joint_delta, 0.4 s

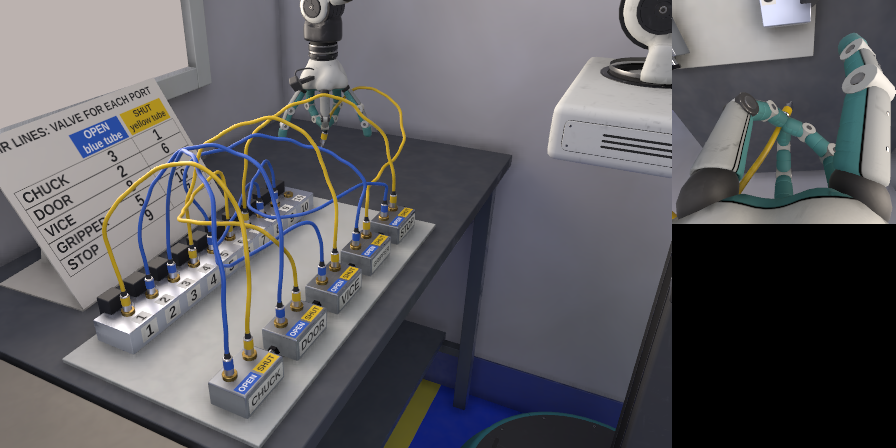R joints 3 47 88 1 46 55, 659 -30 1013, -1 1 -100, 52 -85 -1, 0, tips 0 -7 133, 89 -29 145, 4 3 131, -7 8 133, -89 -29 145. Torso joints 840. Base. Camera 51 1040 1442, 42 -77 -47, -88 -47 -1

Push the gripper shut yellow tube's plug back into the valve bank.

R491506485496507935500t500515484i501500500m493492490r510487487l499500500 B500500500
